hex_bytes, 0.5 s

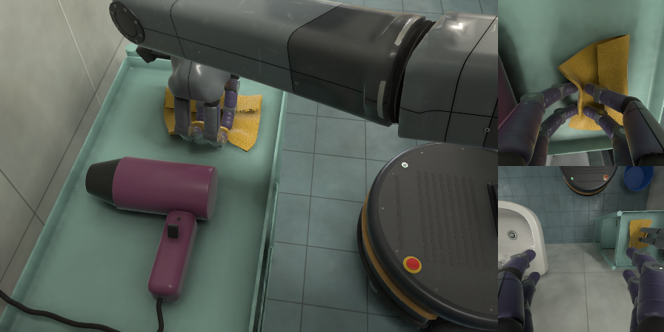R -24 233 801, 0 100 0, -15 0 -99, 151, tips 22 -87 176, 22 87 176, -22 87 176, -22 -87 176. L -65 534 472, 1 100 4, 27 -4 96, 9, tips 22 14 175, 22 -14 175, -22 -14 175, -22 13 174. Camera 1356, -1 81 59, 100 1 0

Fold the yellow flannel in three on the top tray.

800800800800800800000800800800800800800800800800800800800800800800800800800FFF8006E177880099672C80099A72180066C725
